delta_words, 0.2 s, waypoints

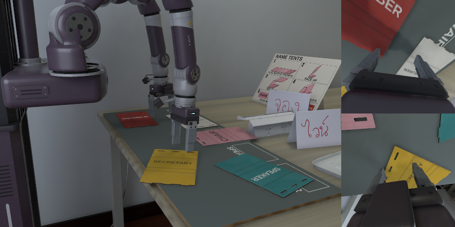R 39 353 908, -5 100 -8, 47 -5 -88, 76. L -35 347 1276, 4 100 -2, 76 -2 65, 94. Base. Camera 400, 0 27 96, 100 0 0

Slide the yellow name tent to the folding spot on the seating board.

R left 8 up 1 away 3 tipnear 4 ccw 14 tipleft 4 L right 46 away 10 tipnear 1 ccw 15 tipright 3 B500500500
